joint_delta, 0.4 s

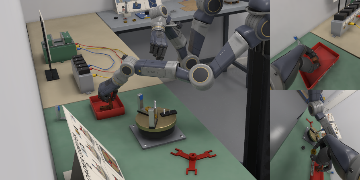R joints 3 26 0 122 49 -116 -54, 398 -92 1043, 28 9 -96, 15 98 14, 10, tips 15 29 124, 15 63 125, 7 45 62, -10 43 56, -22 42 51. L joints -6 58 -47 45 46 -51 19, 639 -106 905, -12 -31 -94, -93 37 0, 9, tips 15 -35 124, 23 -59 125, 6 -58 125, -10 -42 56, -22 -41 51. Torso joints 623. Base. Camera 921 1373 1673, -24 -87 -44, -95 30 -8

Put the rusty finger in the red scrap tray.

R500500500500500500500490t500510497i501491498m500500500r500499500l501499501 L498499500497499504499507t500505500i500496500m500496500r500500500l501501501
